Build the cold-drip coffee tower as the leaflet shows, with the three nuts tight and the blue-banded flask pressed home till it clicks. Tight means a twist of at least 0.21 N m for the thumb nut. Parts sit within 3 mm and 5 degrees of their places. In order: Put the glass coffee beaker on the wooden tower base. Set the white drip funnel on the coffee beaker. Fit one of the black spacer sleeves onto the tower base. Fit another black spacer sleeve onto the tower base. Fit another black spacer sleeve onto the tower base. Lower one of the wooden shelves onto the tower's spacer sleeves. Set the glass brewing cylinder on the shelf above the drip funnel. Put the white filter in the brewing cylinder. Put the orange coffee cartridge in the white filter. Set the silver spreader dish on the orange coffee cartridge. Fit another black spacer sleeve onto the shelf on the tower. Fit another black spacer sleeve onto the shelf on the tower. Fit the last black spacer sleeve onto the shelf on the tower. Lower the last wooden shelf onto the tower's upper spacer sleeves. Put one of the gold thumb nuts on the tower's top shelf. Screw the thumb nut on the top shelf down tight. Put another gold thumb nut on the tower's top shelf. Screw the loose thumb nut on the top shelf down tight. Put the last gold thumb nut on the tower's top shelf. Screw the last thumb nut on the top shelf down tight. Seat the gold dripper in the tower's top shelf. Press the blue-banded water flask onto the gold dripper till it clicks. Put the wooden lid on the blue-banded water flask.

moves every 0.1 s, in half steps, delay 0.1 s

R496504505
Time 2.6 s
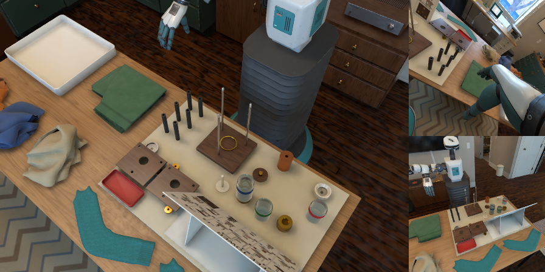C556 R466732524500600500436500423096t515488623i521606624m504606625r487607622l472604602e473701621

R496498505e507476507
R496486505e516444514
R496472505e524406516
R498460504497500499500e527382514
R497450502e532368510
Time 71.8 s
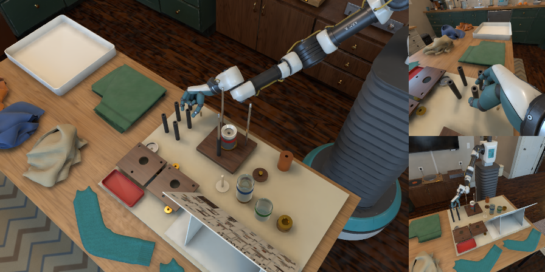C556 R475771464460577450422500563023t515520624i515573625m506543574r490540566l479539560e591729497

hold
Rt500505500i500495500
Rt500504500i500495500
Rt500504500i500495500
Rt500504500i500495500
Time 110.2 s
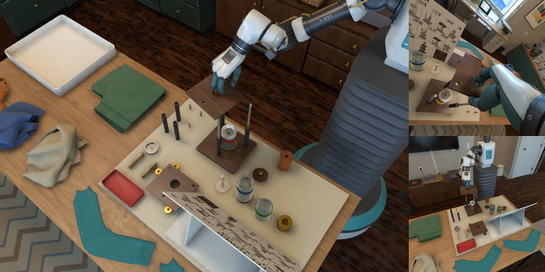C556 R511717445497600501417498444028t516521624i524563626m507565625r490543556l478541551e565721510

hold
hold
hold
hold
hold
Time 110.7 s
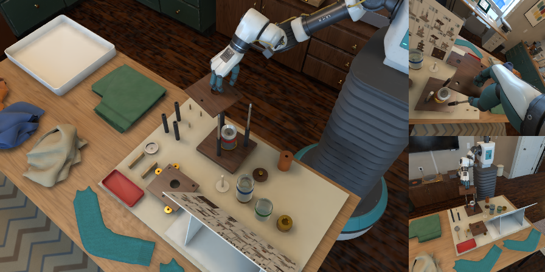C556 R510718447498600501417499444028t516521624i524563626m507565625r490543556l478541551e567722509

hold
hold
hold
hold
hold
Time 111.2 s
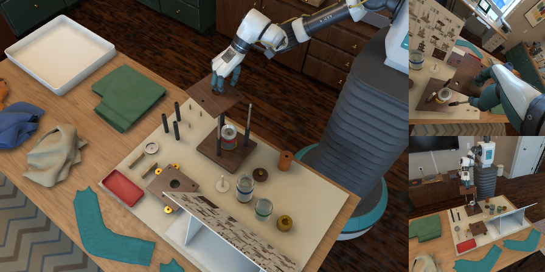C556 R510718446498600501417498444028t516521624i524563626m507565625r490543556l478541551e567722509

R531506491499492497500
R557516481500486496500
R551524483499486497500
R532526489499492497500
R515516495t500524494m499489495
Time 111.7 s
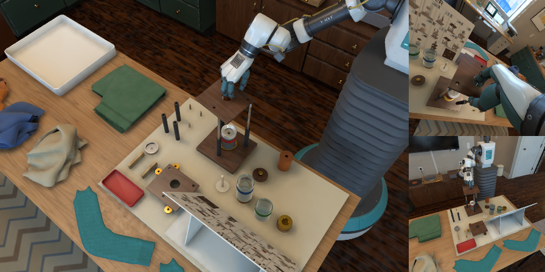C556 R519722444499600500422500438028t516521624i524563626m507565625r490543556l478541551e570724511

R506504496
hold
hold
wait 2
R504494500
R506492500
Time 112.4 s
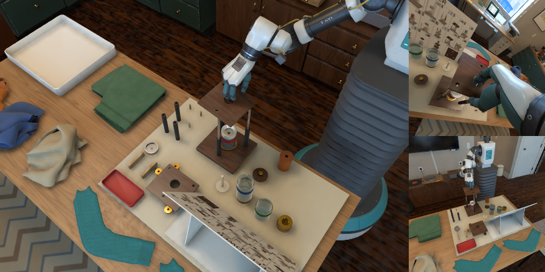C556 R520724443501600500422500437028t515521624i524563626m506565625r490543556l478541551e571726511

R508490501
Rt503524494
hold
R503496497
hold
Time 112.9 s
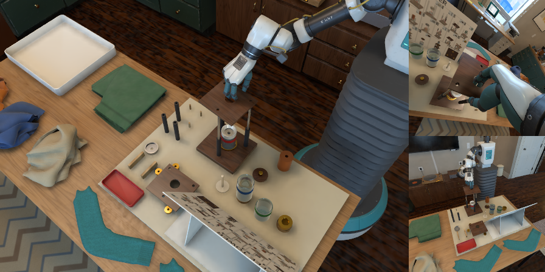C556 R520723443500600500422500437028t515521624i524563626m506565625r490543556l478541551e571725512

R503496499499498502500
R500496500497494503500
R502498501497490503500
R503498499495488502500
R501500498494488504500
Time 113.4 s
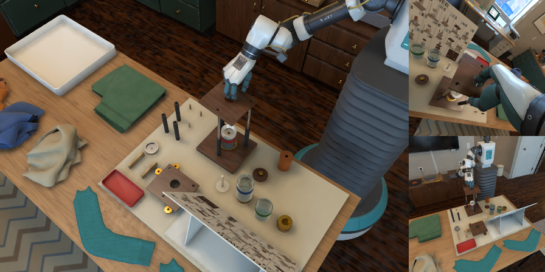C556 R520723443499600499425499434028t515521624i524563626m506565625r490543556l478541551e570724516

R501502498
R503506499
R503508497
R503508497
R503508499
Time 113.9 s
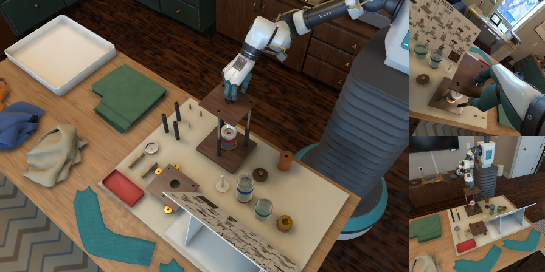C556 R520725443498600496428496430028t515521624i524563626m506565625r490543556l478541551e570721522

R503508499
R503504499500500500500
R503500499
hold
hold
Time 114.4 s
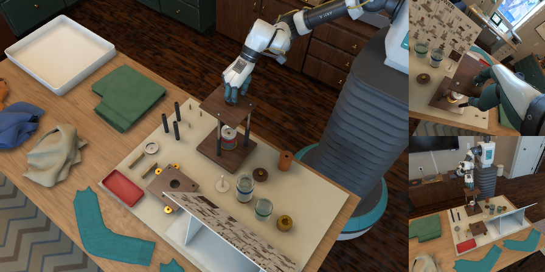C556 R520728443498600496428496430028t515521624i524563626m506565625r490543556l478541551e571722523

R503510499
R503524499
R503536497
R503540497
R503544497
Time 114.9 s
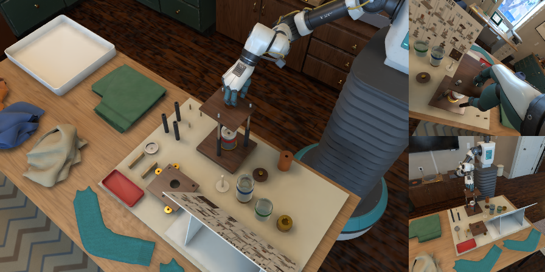C556 R520733443498600496428496430028t515521624i524563626m506565625r490543556l478541551e573724523

R503546497
R503548497
R503548497
R503548499
R503550499
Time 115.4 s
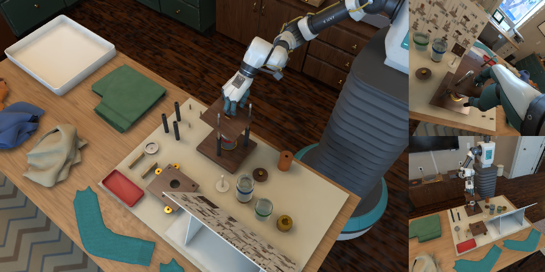C556 R520746443498600496428496430028t515521624i524563626m506565625r490543556l478541551e580731522

R503550499
R503546499
R503540499
R503532499
R503516499
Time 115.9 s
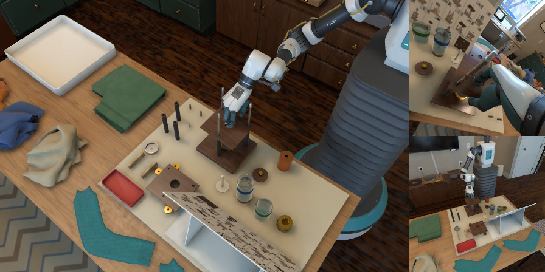C556 R520759443498600496428496430028t515521624i524563626m506565625r490543556l478541551e586737521

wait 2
R503500499
Rt501518496i498490497m500492497
Rt500506499i499497499m500497499
Rt500499500i500501500m500501500
Rt500497500i500503500m500503500
Rt500495500i500505500m500505500
Rt500490500i500517499m500513500r500498504l500500503
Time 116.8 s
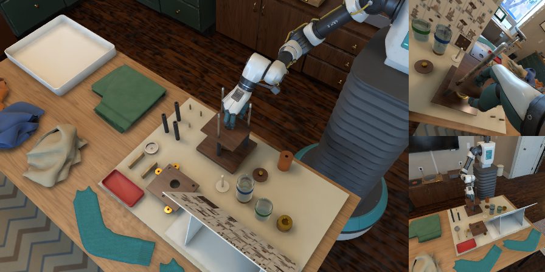C556 R520762443498600496428496430032t515519624i523565626m507567625r490543556l478541551e587738521

Rt500494500i500516499m500511500l500499503
Rt500499500i500510499r500498507l501498506
Rt500503500i500501500m500502500l500499504
Rr500500503l500500503
R501492498r500500502l500500502
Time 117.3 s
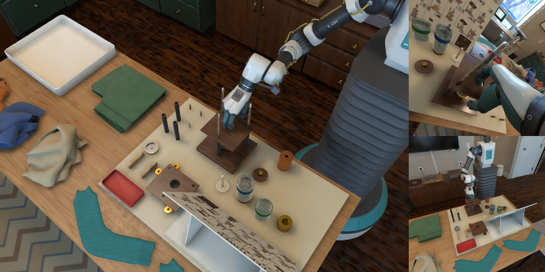C556 R520762443498600496428496430051t515513624i523580625m507579625r490541562l479540556e587738521

R501466498r500500502
R503436499
R501420498r500500502l500500501
R501418498t500499500i501501500m500501500
R508424490r500499501
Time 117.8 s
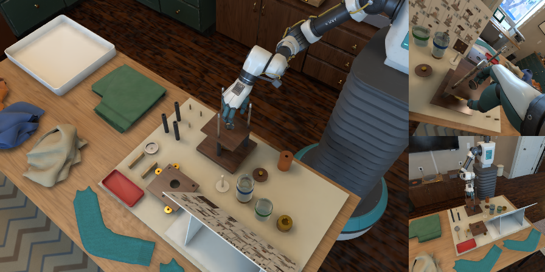C556 R520751443498600496428496430049t515515625i523579625m507579625r490541565l478540558e582734522

R517430477501498498500t500497500i500503500m500503500
R535436453499494497500l501499501
R549444433495490496500t500495500i500505500m500505500
R558466415493484495500
R556488404493478497500t500495500i500505500m500505500
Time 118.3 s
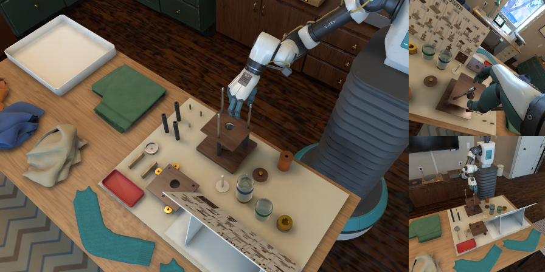C556 R526734434500600494431496428056t515512625i524582625m507582625r490540566l479539560e579735507

R541512398492474499500t500496500i500504500m500504500
R523530400492474499500t500495500i500505500m500505500
R508544400496476500500t500496500
R501552402497478501500t500495500i500504500m500504500
R498556403499478502500
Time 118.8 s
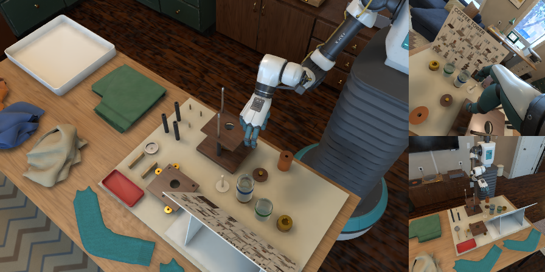C556 R535739408504599489448492415070t515505625i524589625m507589625r490540566l479539560e591740477

R500560406501478503500
R503562407503480503500
R509564409504480506500
R517564410508478507500
R524564415510476508500
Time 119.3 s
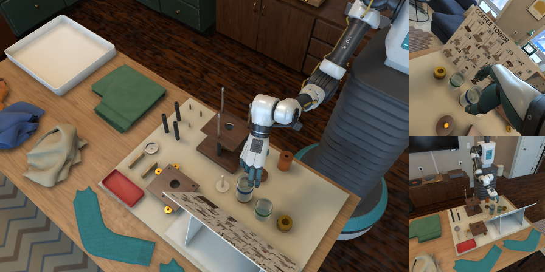C556 R535755382504600492467494406075t515501625i524592625m507592625r490540566l479539560e597734458

R529560425508478507500
R525548445506482507500
R516528470505488504500
hold
R501498503
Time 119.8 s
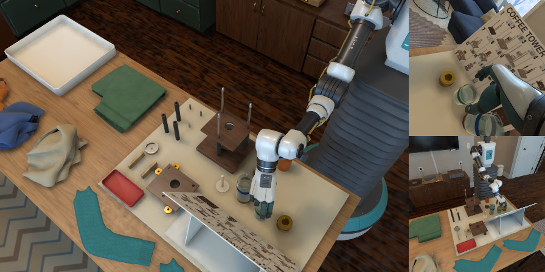C556 R541769365501600500485500401075t515501625i524592625m507592625r490540566l479539560e599725445

hold
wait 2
R502498501
R501498503
hold
hold
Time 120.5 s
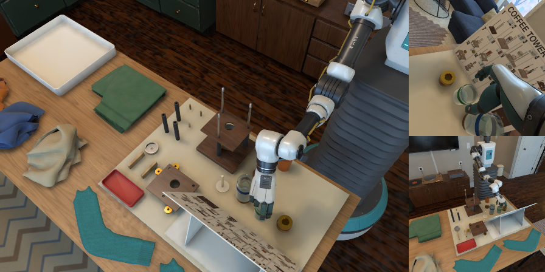C556 R541770366500600500485500401075t515501625i524592625m507592625r490540566l479539560e598725445

hold
R502516501
R501534503
R503542503
R504538501
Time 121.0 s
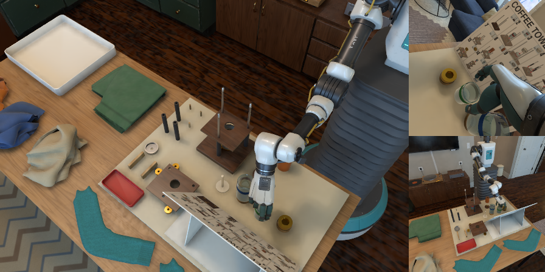C556 R540775366500600500485500401075t515501625i524592625m507592625r490540566l479539560e598725445

R504524501
hold
hold
Rt500504500i500495500m500495500
R503496499
Rt500504500i500495500m500495500
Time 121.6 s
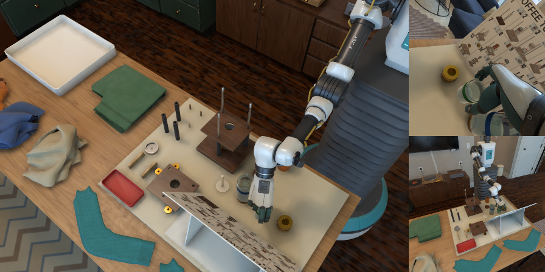C556 R540779366500600500485500401074t515502625i524591625m507591625r490540566l479539560e598725446

Rt500504500i500495500m500495500
Rt500504500i500495500m500495500
Rt500504500i500495500m500495500
Rt500504500i500495500m500495500
Rt500504500i500495500m500495500
